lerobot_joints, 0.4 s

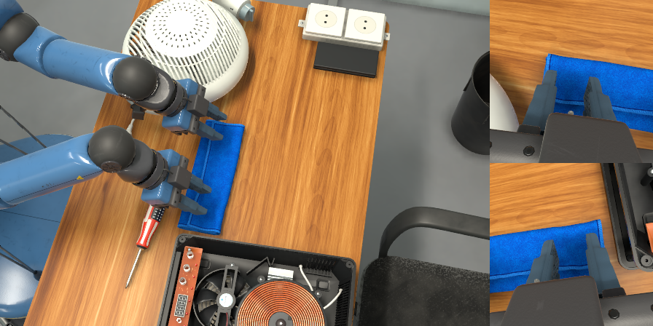R joints -19 16 96 -9 -78 18, 629 -59 80, 58 4 -81, 2 -100 -3, 32. L joints -19 16 96 -19 -82 15, 624 101 81, 56 14 -81, 2 -99 -16, 32. Torso joints 601. Camera 809 -438 1108, -10 41 -90, 98 20 -1
{"right_j1.pos": -19.5, "right_j2.pos": 16.2, "right_j3.pos": 95.9, "right_j4.pos": -9.2, "right_j5.pos": -77.8, "right_j6.pos": 17.9, "right_grip.pos": 34, "left_j1.pos": -19.2, "left_j2.pos": 15.9, "left_j3.pos": 96.4, "left_j4.pos": -18.8, "left_j5.pos": -82.0, "left_j6.pos": 14.8, "left_grip.pos": 34, "t1.pos": 600.9}

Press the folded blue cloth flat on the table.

{"right_j1.pos": -19.6, "right_j2.pos": 16.2, "right_j3.pos": 96.1, "right_j4.pos": -9.2, "right_j5.pos": -78.0, "right_j6.pos": 18.0, "right_grip.pos": 34, "left_j1.pos": -19.3, "left_j2.pos": 16.0, "left_j3.pos": 96.8, "left_j4.pos": -18.9, "left_j5.pos": -82.5, "left_j6.pos": 14.7, "left_grip.pos": 34, "t1.pos": 600.9}
